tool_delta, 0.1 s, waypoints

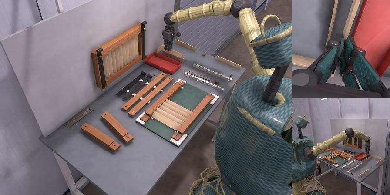R 160 1038 1630, -1 100 0, -62 0 -79, 5. Base. Camera 1127, 0 69 72, 100 0 0

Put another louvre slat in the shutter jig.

R555554467485500500495 B500500500
